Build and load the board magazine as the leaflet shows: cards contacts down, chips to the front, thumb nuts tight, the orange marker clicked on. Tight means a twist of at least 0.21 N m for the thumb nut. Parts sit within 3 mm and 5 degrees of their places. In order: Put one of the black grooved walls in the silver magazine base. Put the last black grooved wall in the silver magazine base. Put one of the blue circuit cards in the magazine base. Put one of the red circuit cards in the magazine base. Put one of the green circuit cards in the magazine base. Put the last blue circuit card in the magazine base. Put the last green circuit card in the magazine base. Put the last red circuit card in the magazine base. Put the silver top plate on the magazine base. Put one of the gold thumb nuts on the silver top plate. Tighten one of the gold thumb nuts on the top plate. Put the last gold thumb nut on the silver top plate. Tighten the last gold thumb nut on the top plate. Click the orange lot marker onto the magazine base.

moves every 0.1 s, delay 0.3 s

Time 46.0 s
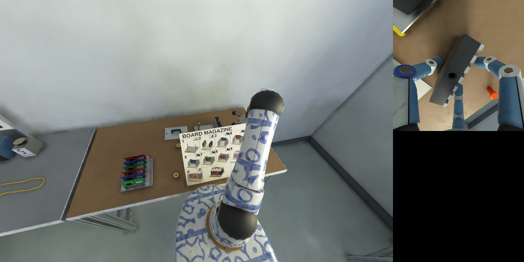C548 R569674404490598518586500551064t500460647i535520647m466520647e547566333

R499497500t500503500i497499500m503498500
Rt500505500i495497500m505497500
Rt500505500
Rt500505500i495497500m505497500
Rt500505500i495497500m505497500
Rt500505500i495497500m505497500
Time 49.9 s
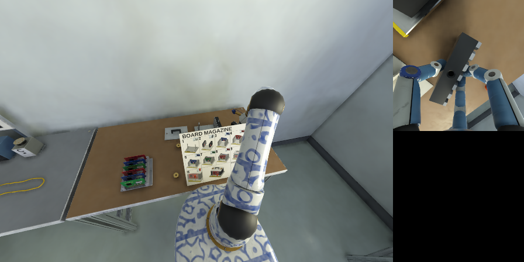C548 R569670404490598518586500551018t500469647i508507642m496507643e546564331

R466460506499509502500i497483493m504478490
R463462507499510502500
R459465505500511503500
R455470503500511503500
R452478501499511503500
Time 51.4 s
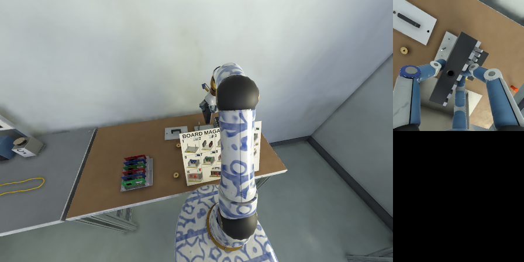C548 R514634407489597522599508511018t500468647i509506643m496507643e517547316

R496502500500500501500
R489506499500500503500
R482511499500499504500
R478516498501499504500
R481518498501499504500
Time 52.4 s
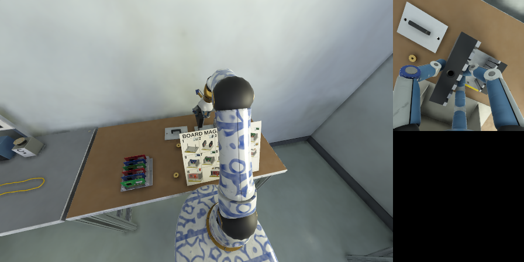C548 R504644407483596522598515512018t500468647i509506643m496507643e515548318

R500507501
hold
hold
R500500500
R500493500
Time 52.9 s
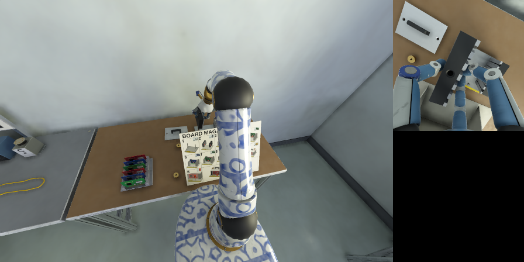C548 R504645407482596523598516512018t500468646i510505642m496507643e515549319

R500486500500500498500
R501480499501501496500
R501482499501501495500
R501488500501501496500
R500493500501501498500
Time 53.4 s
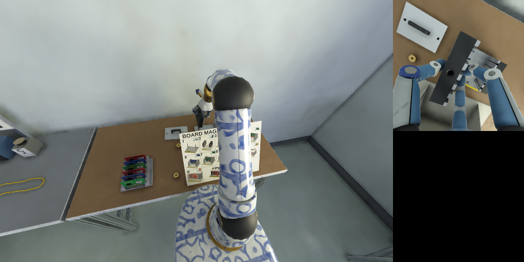C548 R504641406484596523598514512018t500468646i510506643m496507643e515548318

hold
hold
hold
hold
hold
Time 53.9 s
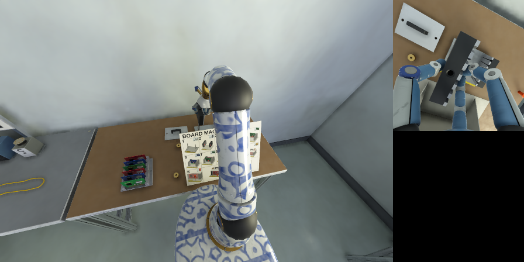C548 R504637406489596525599509511018t500468646i510506643m496507643e513546315

R501500500
R501501500
R500500499
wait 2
R501507500500500499500
R502514501
R501516501
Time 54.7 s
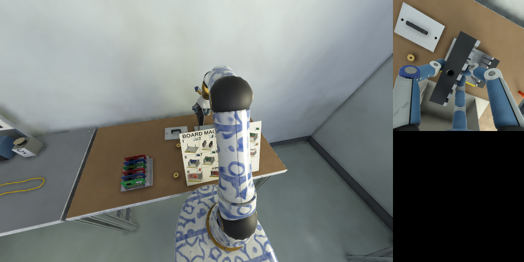C548 R504638406489596525599509511018t500468646i510506643m496507643e513546315

R501514500
R500512500
R500509500
R500507499
R499507500
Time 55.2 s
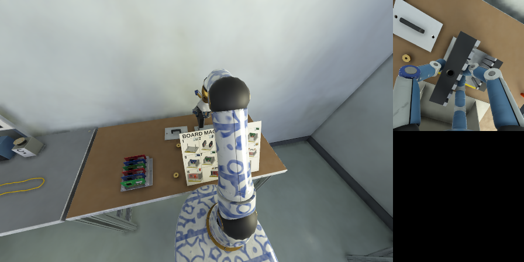C548 R505644407490596524599508511018t500468646i510506643m496507643e512548317

hold
hold
R499496500
R499487500
R499479500501500499500
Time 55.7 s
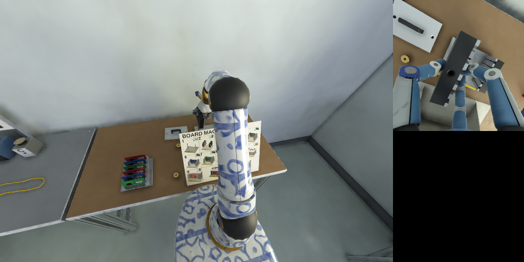C548 R505645407489596525599509511018t500468646i510506643m496507643e513548318

R499477498502501499500
R499485499
R500494500
hold
hold
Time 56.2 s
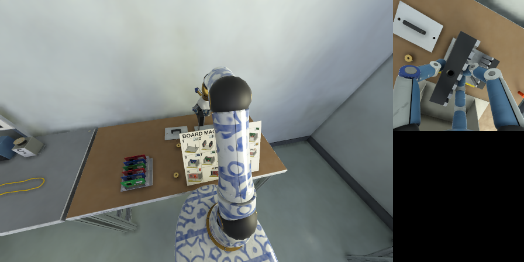C548 R505638407490596526599508510018t500468646i510506643m496507643e512546315

R498507499499500500500
R496515499498500501500
R496517500
R499515500
R500513499
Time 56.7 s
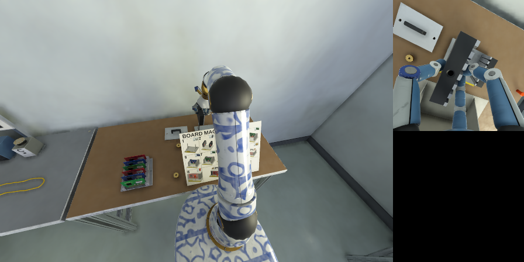C548 R504638407491596526599507510018t500468646i510506643m496507643e512546315

R500510500
R500505499
hold
hold
R500499500
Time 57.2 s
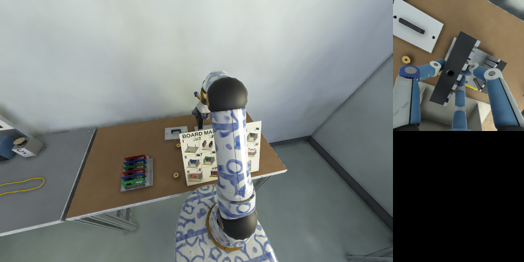C548 R503646406490596524599508510018t500468646i510506643m496507643e512549318

hold
hold
R500510500
R500522500
R500532500e503510513
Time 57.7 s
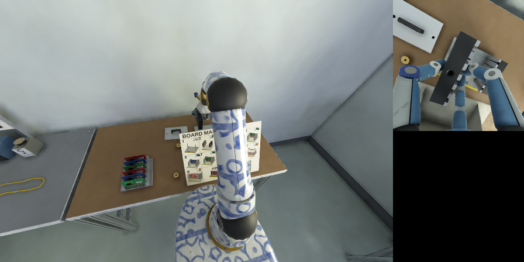C548 R504647406490596524599508510018t500468646i510506643m496507643e512549318

R500535500
R500535499
R500531500
R500524500
R500517500
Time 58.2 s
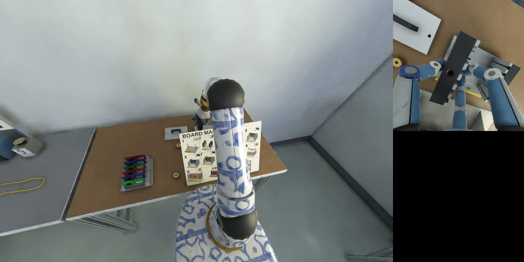C548 R503659406490597524599508510018t500468646i510506643m496507643e512553323

R500509499
hold
Ri496484494m501479493
hold
R500502500t500523491i494492496m503486495
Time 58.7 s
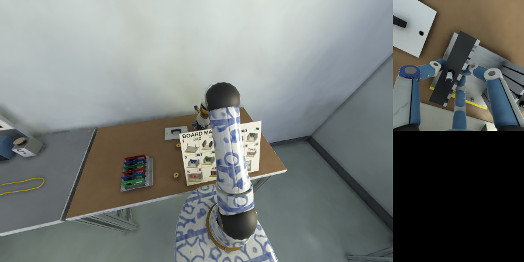C548 R503670406490596524599508510018t500468646i510506643m496507643e512557328

Rt500508498i499496499m501496499
Rt500499500i501500500m499500500
Rt500499500m499500500
Rt500499500i502501500m498501500
Rt500499500i503501500m497501500
Rt500495500i508504501m491503501
Rt500488499i520511502m476510502
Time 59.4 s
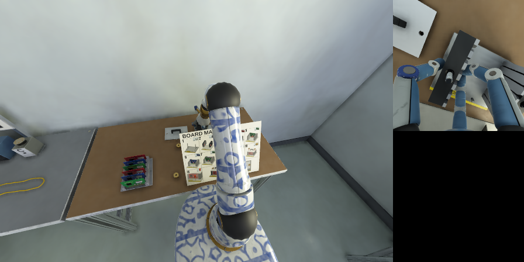C548 R503671406490596524599508510022t500465647i511507643m496508643e512557328

Rt500489500i519511503m475511503
Rt500495500
Rt500501500m490504501
Rt500504500i503502501
Rt500505500
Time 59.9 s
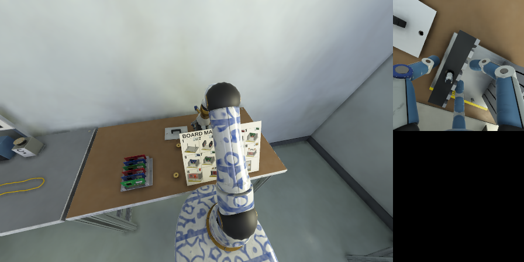C548 R503671406490596524599508510058t500454646i528517645m474517646e512558328

Rt500505500
Rt500504500
R500498499t500503500
R501489497
R502477494t500502500i498498500m502498500
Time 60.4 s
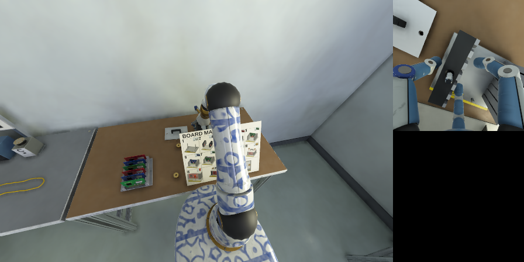C548 R503671406490596524599508510062t500459647i533519647m468519646e512558328

R504464490500499500500t500507500i493495500m507496500
R502457486500497499500t500512500i490494500m510494500
R487464479499487496500t500512500i489494500m510494500
R469477473498477493500t500512500i489494500m510494500
R454490468498474492500t500509500i493496500
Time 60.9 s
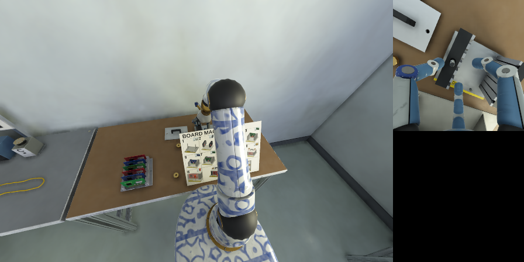C548 R505660403489596525599508511052t500465647i529517647m471517646e513552323

R448497465498476493500t500507498i492495497m508495497
R445501464498477494500t500502500i498499500m501499500
R446503463498478494500t500501500i498499500m501499500
R446503462497478495500t500509497i489494495m510494496
R447503461497478495500t500501501i499499501m500500501
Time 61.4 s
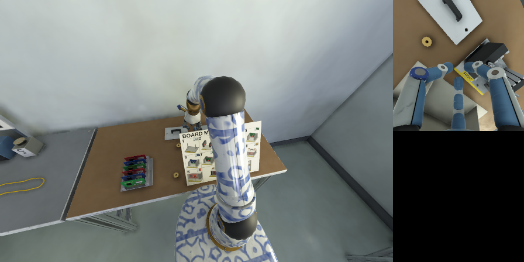C548 R485651388492598519588498548021t500481646i516509646m484509645e508544311

R449503460497477495500t500503499i496498499m503498499
R450502458497477496500t500509496i489494494m511494494
R451500456497477497500t500498500i503502501m498501501
R453500455498478497500t500496502
R454500455498479497500m493504504
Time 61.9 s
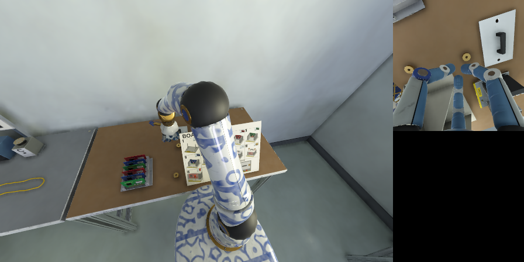C548 R457653367495599512560493580012t500485645i511506645m487507645e498544304

R455500453497479497500m497502502
R456501453496478497500
R457502454496478498500
R460504458497478499500
R467506464497479499500
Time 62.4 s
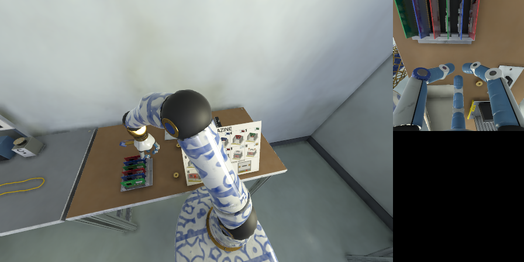C548 R432653343498600506524494597017t500483646i514508646m485508646e489545299

R477507476497483499500
R487507487497487499500
R495505494499493500500
hold
hold
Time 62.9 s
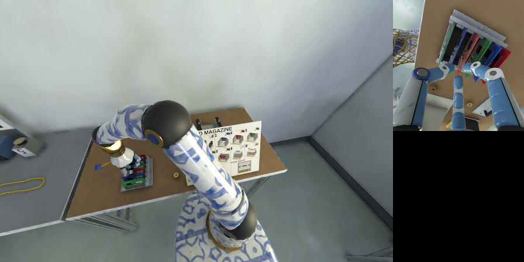C548 R415656324500600501487499599018t500483646i514508646m485508647e480550297

hold
hold
hold
R499507500499498500500
R498514499499497500500
R497519499500497500500
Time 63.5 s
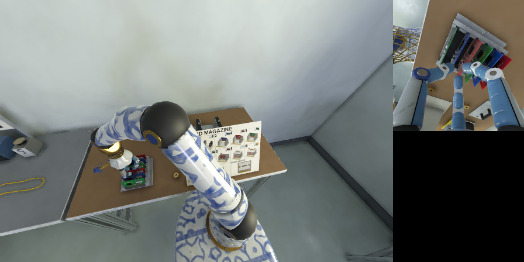C548 R414657323500600500484500599018t500483646i514508646m485508647e479551298

R498519499500497500500
R499518499
R500514500
R500508500
hold
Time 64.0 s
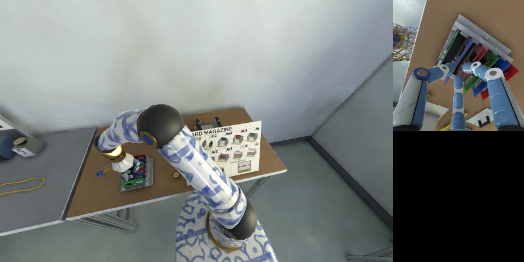C548 R413665323500600499479501598018t500483646i514508646m485508647e475554300

hold
Rt500503500i498499500m502499500
Rt500505500i496498500m504498500
Rm504498500
Rt500505500i496498500m504498500
Rt500505500i496498500m504497500
